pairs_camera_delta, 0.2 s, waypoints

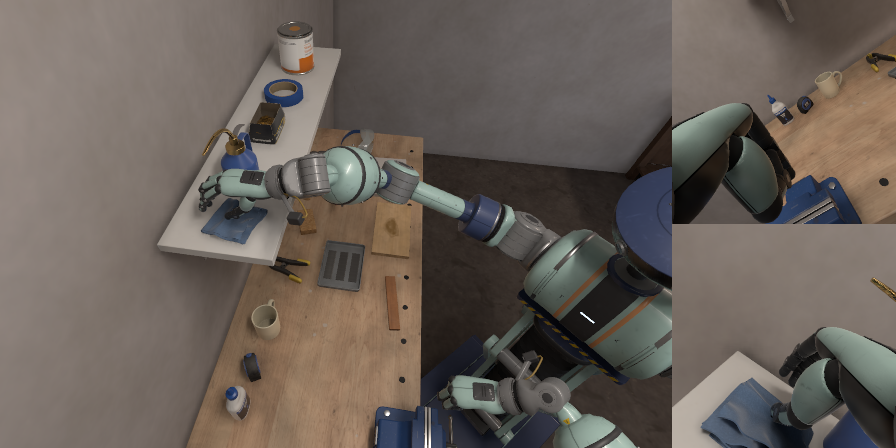R -232 -24 759, -53 49 69, -84 -42 -35, 33, tips 14 33 124, 21 84 127, 4 78 125, -12 78 122. L 255 389 834, -22 59 77, 96 27 7, 0, tips 21 -44 80, 18 -46 124, 6 -43 75, -10 -40 66. Camera 1144, 0 -64 -76

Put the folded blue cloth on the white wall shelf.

R: position x=+3 y=-6 z=-9 grip=-1 thumb thumb_x=+0 thumb_y=+0 thumb_z=+0 index index_x=+0 index_y=-1 index_z=+0 middle middle_x=+0 middle_y=+0 middle_z=+0 ring ring_x=+0 ring_y=+1 ring_z=+0 | L: position x=+0 y=+0 z=+0 thumb thumb_x=+0 thumb_y=+0 thumb_z=+0 index index_x=+0 index_y=-1 index_z=+1 middle middle_x=+0 middle_y=+0 middle_z=-1 ring ring_x=+0 ring_y=+0 ring_z=+0
